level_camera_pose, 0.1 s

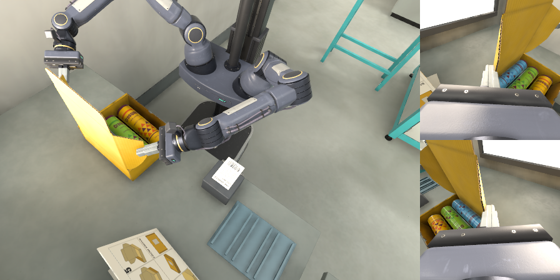R -433 684 609, 9 43 -90, -100 0 -10, 0. L -136 685 369, -90 43 -10, -11 0 99, 0. Base. Camera 927, 9 84 53, 99 -11 0
R392671402509543410400500490000 L466671342410543490489500599000 B500500500

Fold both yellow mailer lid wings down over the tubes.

R400671402509542410401500490000 L463672351410543491490500599000
